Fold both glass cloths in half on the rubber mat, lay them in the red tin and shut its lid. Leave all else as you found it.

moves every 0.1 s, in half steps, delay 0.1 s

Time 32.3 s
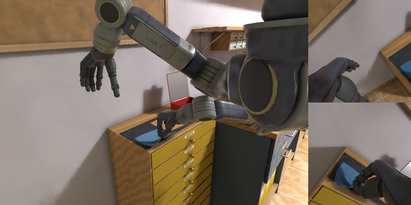C520 R505592412477593528440464572000t516538625i524548625m508550627r490542557l478541552e602579408 L463536383500600500570500428096t515512623i521394624m504394625r487393622l472396602e540528373

hold
hold
hold
hold
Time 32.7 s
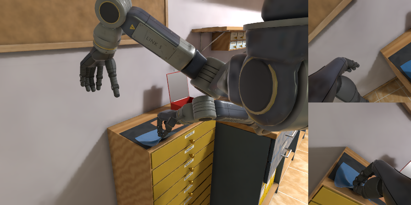C520 R505592412477593528440464572000t516538625i524548625m508550627r490542557l478541552e602579408 L463536383500600500570500428096t515512623i521394624m504394625r487393622l472396602e540528373

hold
hold
hold
hold
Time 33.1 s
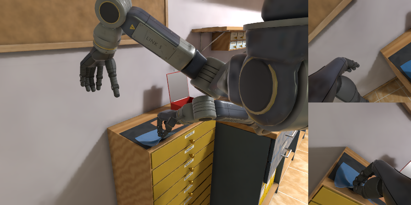C520 R505592412477593528440464572000t516538625i524548625m508550627r490542557l478541552e602579408 L463536383500600500570500428096t515512623i521394624m504394625r487393622l472396602e540528373

hold
hold
hold
hold
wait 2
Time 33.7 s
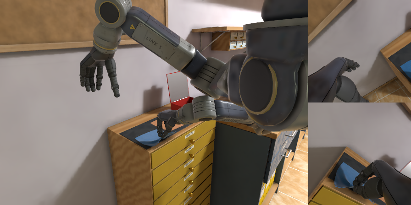C520 R505592412477593528440464572000t516538625i524548625m508550627r490542557l478541552e602579408 L463536383500600500570500428096t515512623i521394624m504394625r487393622l472396602e540528373

hold
hold
hold
hold
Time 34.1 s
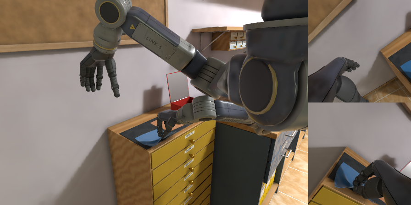C520 R505592412477593528440464572000t516538625i524548625m508550627r490542557l478541552e602579408 L463536383500600500570500428096t515512623i521394624m504394625r487393622l472396602e540528373

hold
hold
hold
hold
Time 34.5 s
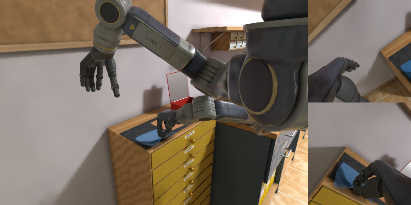C520 R505592412477593528440464572000t516538625i524548625m508550627r490542557l478541552e602579408 L463536383500600500570500428096t515512623i521394624m504394625r487393622l472396602e540528373

hold
hold
hold
hold
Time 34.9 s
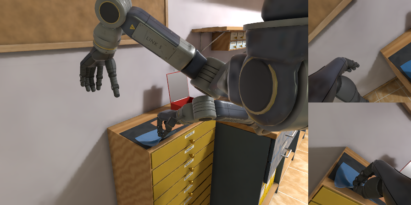C520 R505592412477593528440464572000t516538625i524548625m508550627r490542557l478541552e602579408 L463536383500600500570500428096t515512623i521394624m504394625r487393622l472396602e540528373

hold
hold
hold
hold
